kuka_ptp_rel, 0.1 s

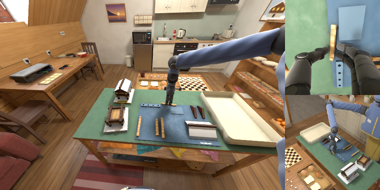R joints 112 33 -125 105 -66 10 -11, 763 -221 880, 1 -2 -100, -98 17 -1, 22, tips 0 -23 177, 15 22 178, -15 22 178. Torso joints 651. Base. Camera 142 -31 1479, 76 5 -65, 4 -100 -2

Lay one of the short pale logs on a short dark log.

PTP_REL {A1 -0.67, A2 -0.08, A3 -0.09, A4 -0.20, A5 0.32, A6 -0.54, A7 -0.05}
